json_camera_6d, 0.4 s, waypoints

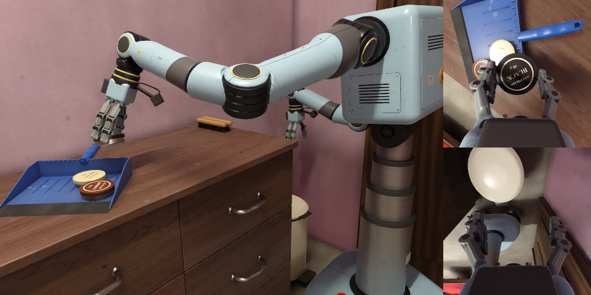R 348 -27 1667, 10 96 25, 70 -25 68, 104. L -285 -27 921, -33 93 18, 17 -13 98, 72. Camera 1150, -4 -95 -30
{"right": {"position": [0.348, -0.027, 1.667], "rotation": [-0.711, -0.102, 0.696, 0.696, -0.246, 0.675], "gripper": 0.104}, "left": {"position": [-0.285, -0.027, 0.921], "rotation": [-0.927, -0.356, 0.119, 0.174, -0.128, 0.976], "gripper": 0.072}}

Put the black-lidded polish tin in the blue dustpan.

{"right": {"position": [0.348, -0.027, 1.667], "rotation": [-0.711, -0.102, 0.696, 0.696, -0.246, 0.675], "gripper": 0.104}, "left": {"position": [-0.381, 0.042, 0.823], "rotation": [-0.867, -0.341, -0.364, -0.274, -0.284, 0.919], "gripper": 0.061}}
